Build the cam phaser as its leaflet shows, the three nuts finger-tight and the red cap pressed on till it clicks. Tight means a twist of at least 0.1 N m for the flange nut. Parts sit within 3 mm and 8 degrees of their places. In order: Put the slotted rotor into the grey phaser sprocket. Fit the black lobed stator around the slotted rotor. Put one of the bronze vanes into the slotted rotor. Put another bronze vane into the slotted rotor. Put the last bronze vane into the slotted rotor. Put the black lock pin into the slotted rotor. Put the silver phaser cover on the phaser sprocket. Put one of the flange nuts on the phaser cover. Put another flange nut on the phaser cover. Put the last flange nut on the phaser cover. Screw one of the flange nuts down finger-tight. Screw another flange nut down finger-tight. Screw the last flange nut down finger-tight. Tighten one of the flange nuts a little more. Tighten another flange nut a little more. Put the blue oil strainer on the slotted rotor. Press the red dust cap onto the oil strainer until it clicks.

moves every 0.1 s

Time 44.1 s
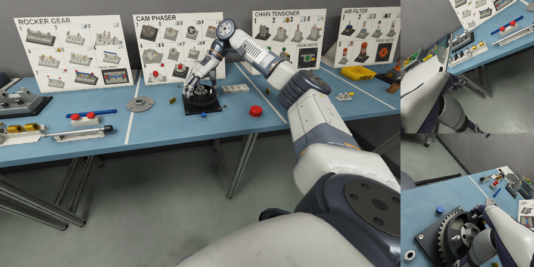C545 R502582387498600498413497450096t514491623i521617616m504618618r488615617l473609599e570556342 L368554253500600500551500414096t515512623i521394624m504394625r487393622l472396602e374549161 E469546

Rr500504497l500504497
Rt502490495i500500501m500500501r500504497l500507494
Rt502488495i500498502m500499501
Rt500489495i500498502l499504497
Rt498494497i500500501
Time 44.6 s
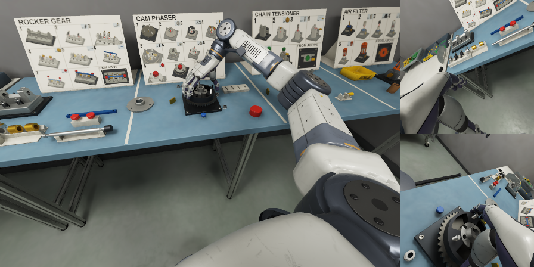C545 R502582387498600498413497450096t516477617i521618616m504619617r488620614l472617593e570556342 L368554253500600500551500414096t515512623i521394624m504394625r487393622l472396602e374549161 E469546

R500495500t499497498
R500486500
R500478500
R500474500t500499500
R500479500
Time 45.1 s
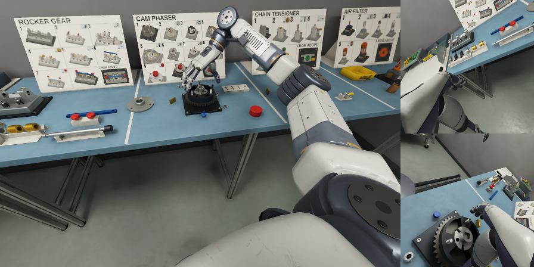C545 R502573387498600498413497450096t515475616i521619617m504619617r488620614l472616594e568553343 L368554253500600500551500414096t515512623i521394624m504394625r487393622l472396602e374549161 E469546

R500489500
hold
hold
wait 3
R500501501
hold
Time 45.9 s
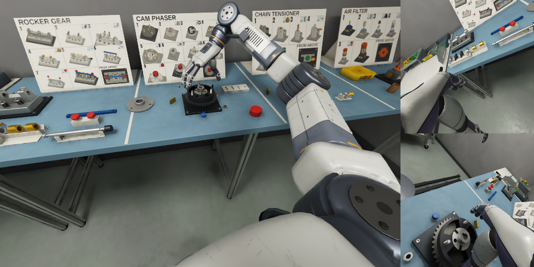C545 R502572387498600498413497450096t515475616i521619617m504619617r488620614l472616594e568551343 L368554253500600500551500414096t515512623i521394624m504394625r487393622l472396602e374549161 E469546

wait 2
Ri500499500
Rt500503502i501496503m501498502r500491503l500499500
Rt500507504i502492505m501494504r500457503l501479511
Rt502510506i503490506m502490506r501427478l504444507
Rt501510505i502490505m502489506r502434453l507428480
Rl505448457
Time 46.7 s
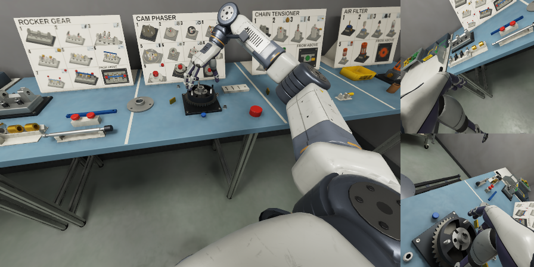C545 R502572387498600498413497450096t516484621i524609623m506610623r489548595l476560601e567552343 L368554253500600500551500414096t515512623i521394624m504394625r487393622l472396602e374549161 E469546

Rt499504502l503478460
Rl501498479
Rr501500498
Rt500505501i500497501m500497500r501500495
R498495500t500516501i500484501m500487500l500500499
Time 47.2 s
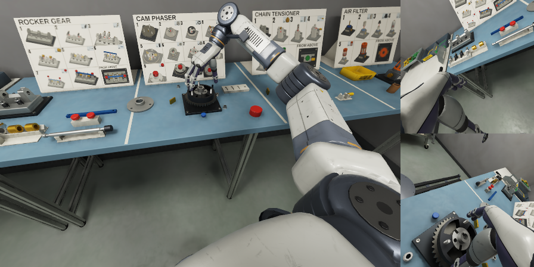C545 R502572387498600498413497450096t515489623i524605624m506606625r490540569l479539560e567552343 L368554253500600500551500414096t515512623i521394624m504394625r487393622l472396602e374549161 E469546

R495489500500501500500r500500497
R487486500500506500500t500513500i500488500m500487500
R477489499500514499500t500513500i500489500m500487500
R469493499500520499500t500515500i500487500m500488500
R464497500500523499500t500515500i500488500m500488500e497497500
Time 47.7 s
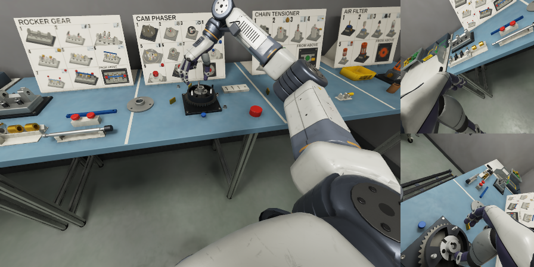C545 R493567387499600498406498466057t515512624i524582625m506585625r490540566l478539560e565550344 L368554253500600500551500414096t515512623i521394624m504394625r487393622l472396602e374549161 E469546

R462499500500524500500t500511500i500488500m500488500e497496500
R462500499500524500500t500509500i500488500m500488500
R464503499501523500500t500508500i500488500m500488500
R467506500501523500500t500508500i500495500m500490500
R474512500501524500500t500503500i500496500m500495500
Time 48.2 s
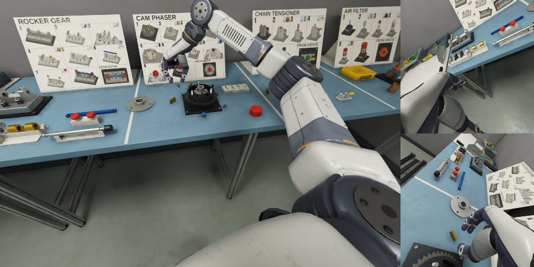C545 R475567387499600499400499508024t515527624i524565625m506567625r490540566l478539560e561548344 L368554253500600500551500414096t515512623i521394624m504394625r487393622l472396602e374549161 E469546

R482516500500524500500t500503500m500496500
R490519500500524499500t500503499i500496499
R495518500501523499500t500501500i500499500m500499500
R498515499501518500500t500504499i500497499m500498499
R499512500501512500500t500499500i500501500m500500501
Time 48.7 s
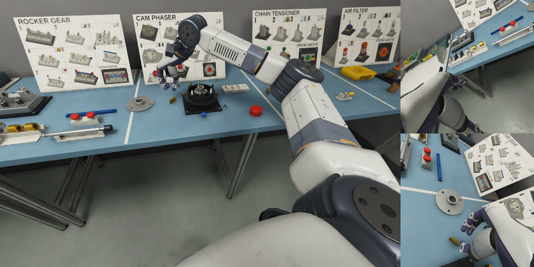C545 R469576387500600500411500546017t515530624i524562625m506563625r490540566l478539560e563549344 L368554253500600500551500414096t515512623i521394624m504394625r487393622l472396602e374549161 E469546

R500507500500506500500t500500501i500501500m500500501
R500503500t500499501
hold
Rm500500499
R500500500
R500506502500503500500e500498500
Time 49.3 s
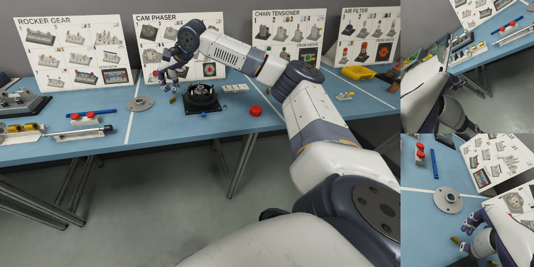C545 R469578387500600500414500551018t515530625i524563625m506563625r490540566l478539560e563550344 L368554253500600500551500414096t515512623i521394624m504394625r487393622l472396602e374549161 E469546

R500515505500506500500e501501500
R501521505500507500500
R500522503500507500500
R500518501
R500513501500502500500
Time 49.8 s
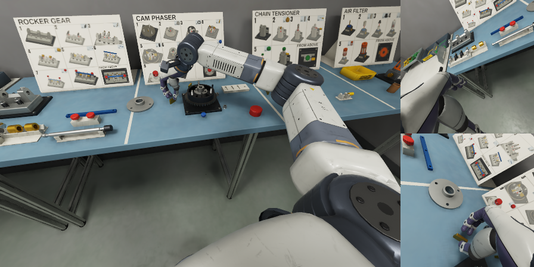C545 R469587389500600500420500560018t515530625i524563625m506563625r490540566l478539560e564552344 L368554253500600500551500414096t515512623i521394624m504394625r487393622l472396602e374549161 E469546

R500508500
R500504500
hold
R500500500
Rt500504499i500499500m500498500
Rt500506499i500496500m500496500
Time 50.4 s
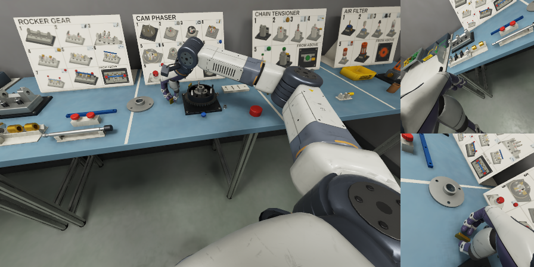C545 R469589389500600500420500560016t515532624i524563625m506562625r490540566l478539560e564553344 L368554253500600500551500414096t515512623i521394624m504394625r487393622l472396602e374549161 E469546

Rt500506500m500496500
Ri500496500m500496500
Rt500503500i500496500m500496500
Rt500504500i500496500m500496500
Rt500505500i500495500m500495500
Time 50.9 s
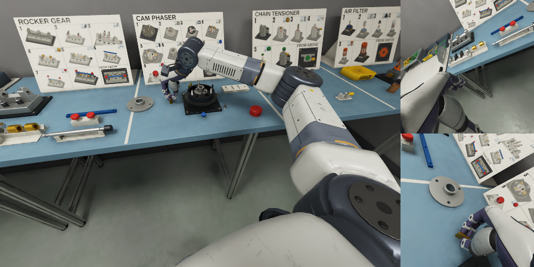C545 R469589389500600500420500560004t515538625i524557625m506557625r490540566l478539560e564553344 L368554253500600500551500414096t515512623i521394624m504394625r487393622l472396602e374549161 E469546

Rt500499500i500495500m500498500
Rt500505498i499498499m500498499
Rt501513495i498496498m499496497r500501498l500500498
R500500500t502522492i498494497m499493496r500500497l501500497
R500493500t502521492i498492497m499492496
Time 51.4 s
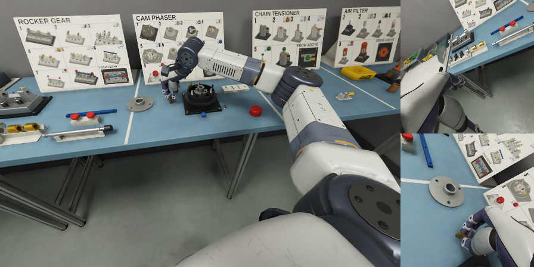C545 R469589389500600500420500560001t515540624i523556625m506556625r490540564l479539558e564553344 L368554253500600500551500414096t515512623i521394624m504394625r487393622l472396602e374549161 E469546

R500482500i498491496m500491496r500500497l501501497
R500468500499501501500t502518493r500500497
R501456500498503502500l500500498
R513454502498504502500r500500497l500500498e505482498
R529461505498504502500e519484494
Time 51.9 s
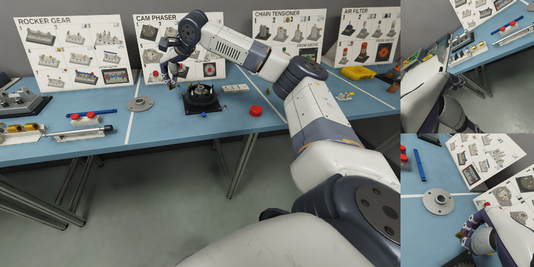C545 R473571389498600498423500563001t515540624i523556625m507555625r490540560l479540554e564547344 L368554253500600500551500414096t515512623i521394624m504394625r487393622l472396602e374549161 E469546

R544475508498505503500r500501497l500501498
R553489508497505503500
R554499508497504502500r500501498l500501498
R552501508497504502500
R542505506497504502500
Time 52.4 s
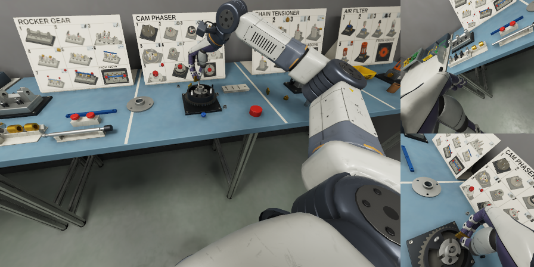C545 R498566393493600494428499570001t515540624i523556625m507555625r491541557l478541552e582547337 L368554253500600500551500414096t515512623i521394624m504394625r487393622l472396602e374549161 E469546

R534510505497504502500i499491497r499501499l500501499
R521514503497503501500
R510514502498502501500
R502510501
R500505500
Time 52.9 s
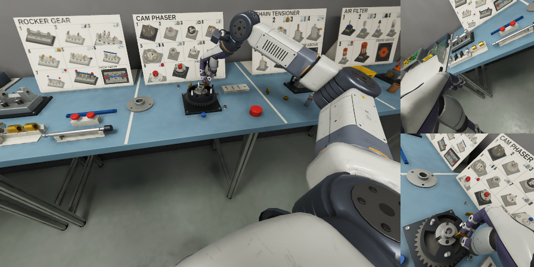C545 R506572394490599490431500572001t515540624i524555625m507555625r490542556l478542551e589550333 L368554253500600500551500414096t515512623i521394624m504394625r487393622l472396602e374549161 E469546

hold
hold
R501501499502503503500
R501503498504505505500
R501504498
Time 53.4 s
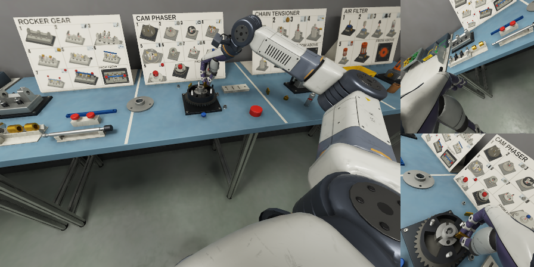C545 R506573394486599494434495575001t515540624i524555625m507555625r490542556l478542551e592551332 L368554253500600500551500414096t515512623i521394624m504394625r487393622l472396602e374549161 E469546

R500504499502501501500
R500504501
R500503501502500498500e502498498
R500503499504500496500e500497500
R498503498505500494500
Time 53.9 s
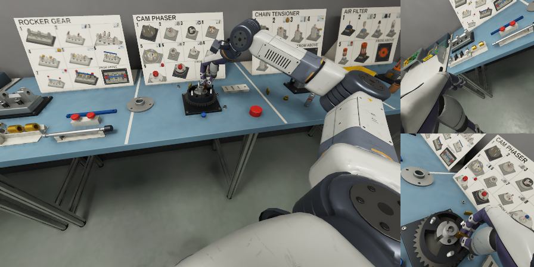C545 R506575394489599499434494575001t515540624i524555625m507555625r490542556l478542551e593551331 L368554253500600500551500414096t515512623i521394624m504394625r487393622l472396602e374549161 E469546

R498504498505500494500
R498504499505500495500
R499503499
R500501499501500499500
R500500500
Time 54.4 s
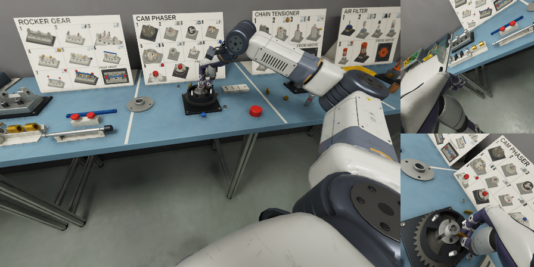C545 R506577393495600504434493575001t515540624i524555625m507555625r490542556l478542551e593551331 L368554253500600500551500414096t515512623i521394624m504394625r487393622l472396602e374549161 E469546

hold
Rt501514495i499494498m499493497r500501500
R500500500t500505498i500498499m500497499
Rt500499500i500501500m500501500r500499500
Rt500497500i500503500m500503500r500499500
Rt500495500i500505500m500505500
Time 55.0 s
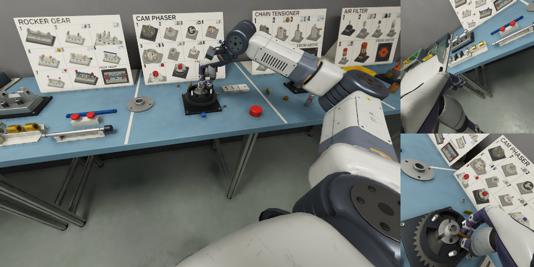C545 R506577393495600504434493575006t515537624i524558625m507558625r490541556l478542551e593551331 L368554253500600500551500414096t515512623i521394624m504394625r487393622l472396602e374549161 E469546

Rt500492500i500507500m500508500r500500503l501498502
Rt500494500i500505500m500505500r500499504l500499503
Rr500499508l501498506
R500499500r500499506l500499503
R500496500
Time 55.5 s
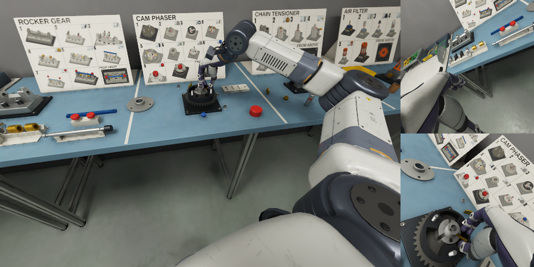C545 R506576393495600504434494575018t515531624i524563625m507564625r490540564l478540556e593551331 L368554253500600500551500414096t515512623i521394624m504394625r487393622l472396602e374549161 E469546

R500492500r500500502l500500502
R500488500m499500500r500500502
R501485500500501500500
R508482501500504500500l500500502
R517481503500509500500
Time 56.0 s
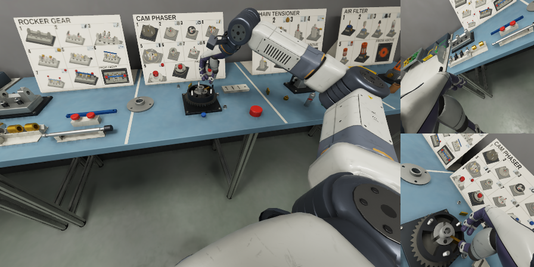C545 R508569394495600505437493577018t515530624i524563625m506564625r490540566l478540559e592549332 L368554253500600500551500414096t515512623i521394624m504394625r487393622l472396602e374549161 E469546

R530487506500521500500
R540494507500533501500l501499501
R546499508500539501500e515495488
R547500509500540501500
R547499509499540500500
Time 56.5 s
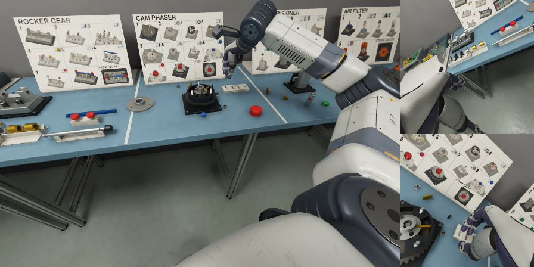C545 R530566398497600507493493599018t515530624i524563625m506564625r490540566l479539560e599547327 L368554253500600500551500414096t515512623i521394624m504394625r487393622l472396602e374549161 E469546

R547500508499540500500
R547500509499540501500
R547501509499540501500
R546501509498539500500
R547501509498540500500
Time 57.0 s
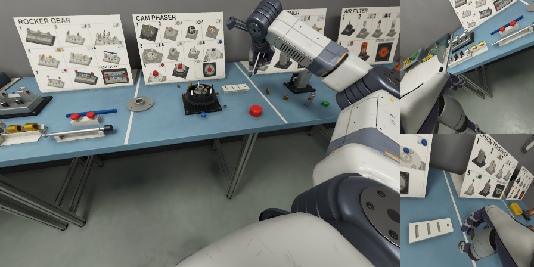C545 R554566402499600506560496580018t515530624i524563625m506564625r490540566l479539560e599547326 L368554253500600500551500414096t515512623i521394624m504394625r487393622l472396602e374549161 E469546

R546501509498540500500
R546502509498540500500e489495508
R539506508498538500500e488491508
R533511507498536501500e488483507
R522517505498535501500e484476508
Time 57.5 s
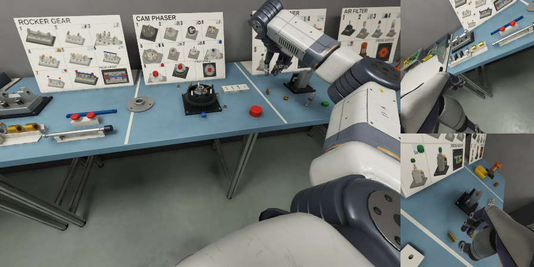C545 R575570406500600502597500524018t515530624i524563625m506564625r490540566l479539560e594544330 L368554253500600500551500414096t515512623i521394624m504394625r487393622l472396602e374549161 E469546

R515520503498537501500e478474510
R507520501498533500500e475479511
R503517501498526500500e477488510
R501511501499516500500e485495506
R500505500
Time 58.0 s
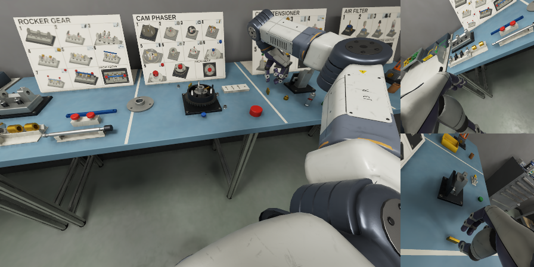C545 R578578406500600500598500478018t515530624i524563625m506564625r490540566l479539560e583535335 L368554253500600500551500414096t515512623i521394624m504394625r487393622l472396602e374549161 E469546

hold
hold
R500502500500499500500
R501510502500494500500
R502518503500489500500
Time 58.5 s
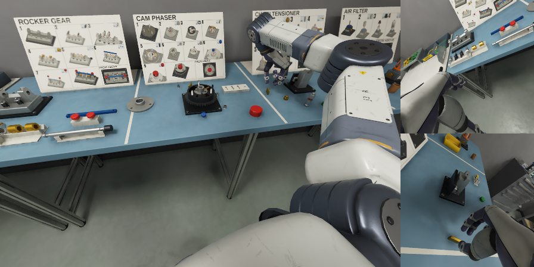C545 R578581407500600500599500484018t515530624i524563625m506564625r490540566l479539560e584536335 L368554253500600500551500414096t515512623i521394624m504394625r487393622l472396602e374549161 E469546

R502521503500488500500
R501520502500490500500
R500516501500494500500
R500512500
R500506500
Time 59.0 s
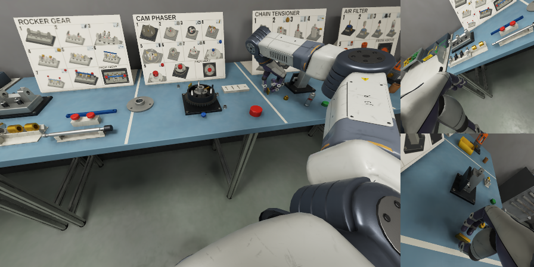C545 R578589408500600500600500495018t515530624i524563625m506564625r490540566l479539560e588539333 L368554253500600500551500414096t515512623i521394624m504394625r487393622l472396602e374549161 E469546

hold
hold
Rt500505500i500495500m500495500
hold
Ri500495500m500495500
Rt500504500i500495500m500495500
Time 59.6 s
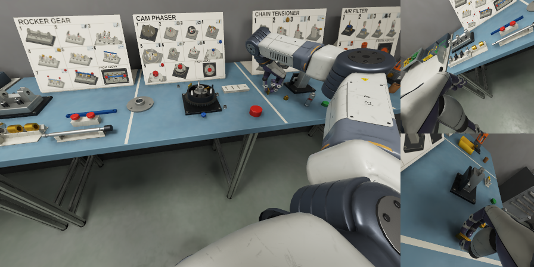C545 R578589407500600500600500495008t515535624i524558625m506558625r490540566l479539560e588539333 L368554253500600500551500414096t515512623i521394624m504394625r487393622l472396602e374549161 E469546

Rt500504500i500495500m500495500
Rt500504500i500494500m500495500
Rt499500500m500494500
Rt500507497i499497498m500497498r500500499l500500499
R500501500t501515494i498494497m500495496r500500497l500500497
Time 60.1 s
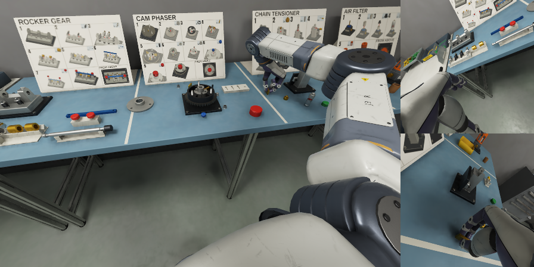C545 R578589407500600500600500495002t515536624i524554625m506554626r490540566l479539559e588539333 L368554253500600500551500414096t515512623i521394624m504394625r487393622l472396602e374549161 E469546

Rt503523491i497493496m500493495l501500497
R500499500t502520492i498492496r500500497
R500490500t502519493i498491497r500500497l501501497
R500479500500498500500t502518493i498490496m498491495
R499467500500492499500r500500497
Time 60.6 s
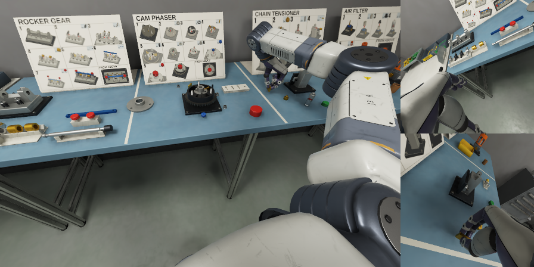C545 R578584407500600500600500498001t515539624i524554625m506554625r490540561l479540555e588538333 L368554253500600500551500414096t515512623i521394624m504394625r487393622l472396602e374549161 E469546

R497458499500486499500r500500497l500500498e505483494
R486457497499483499500
R474462495499482498500r500501497l500500498
R459477493499482498500
R451491491499482498500
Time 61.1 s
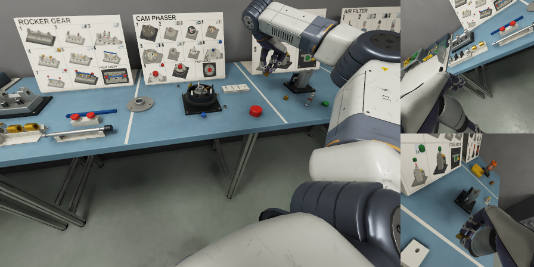C545 R566566405503600499596497528001t515539624i524554625m505554625r490541558l479540552e588531331 L368554253500600500551500414096t515512623i521394624m504394625r487393622l472396602e374549161 E469546

R448499490499482498500r499501499l500501499
R447500490498482499500e485492506
R446500490498482499500e483491506
R447500489498482499500r500501499l500501499e482493507
R447500489498482499500e480493507
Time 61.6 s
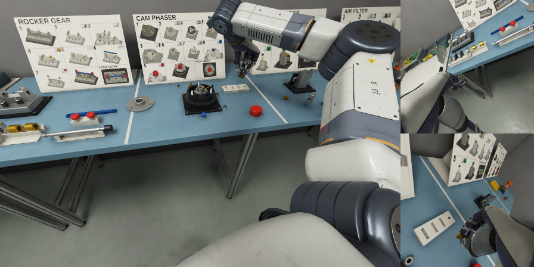C545 R538566400507600498581496558001t515539624i524554625m505554625r490542556l478541551e580528334 L368554253500600500551500414096t515512623i521394624m504394625r487393622l472396602e374549161 E469546

R447500490498482499500e477491507
R447500490498482499500
R447500490498482499500
R447500490498482499500
R448500490497482499500
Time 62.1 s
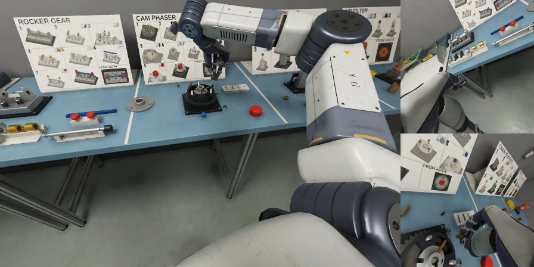C545 R510566394510599497558497581001t515539624i524554625m505554625r490542556l478542551e567524338 L368554253500600500551500414096t515512623i521394624m504394625r487393622l472396602e374549161 E469546

R452501491497482500500e474494504
R457503492497482500500
R466507493498482499500
R475512495498483499500
R487513498498487500500
